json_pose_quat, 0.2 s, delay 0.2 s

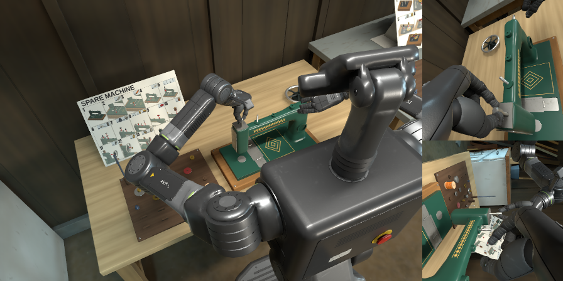R 400 -213 281, 66 32 -68, -27 94 18, 10, tips 15 29 124, 15 64 125, 6 43 75, -10 40 66, -22 39 59. L 454 -3 279, 0 0 -100, -50 86 0, 1, tips 15 -35 124, 16 -57 125, 7 -45 62, -10 -43 56, -22 -42 50. Base. Camera -245 318 1036, 64 -18 -75, -36 -93 -8
{"right": {"position": [0.400, -0.213, 0.281], "rotation": [0.375, -0.091, 0.912, 0.139], "gripper": 0.010, "thumb": [0.015, 0.029, 0.124], "index": [0.015, 0.064, 0.125], "middle": [0.006, 0.043, 0.075], "ring": [-0.010, 0.040, 0.066], "little": [-0.022, 0.039, 0.059]}, "left": {"position": [0.454, -0.003, 0.279], "rotation": [0.002, 0.261, -0.965, 0.001], "gripper": 0.001, "thumb": [0.015, -0.035, 0.124], "index": [0.016, -0.057, 0.125], "middle": [0.007, -0.045, 0.062], "ring": [-0.010, -0.043, 0.056], "little": [-0.022, -0.042, 0.050]}, "base": [0.000, 0.000, 0.000]}

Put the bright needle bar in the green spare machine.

{"right": {"rotation": [0.375, -0.091, 0.912, 0.138], "thumb": [0.015, 0.030, 0.124], "index": [0.015, 0.065, 0.126], "ring": [-0.010, 0.040, 0.065]}, "left": {"position": [0.454, -0.003, 0.268], "gripper": 0.000, "thumb": [0.015, -0.047, 0.120], "index": [0.018, -0.046, 0.122], "ring": [-0.011, -0.043, 0.056], "little": [-0.021, -0.041, 0.051]}}
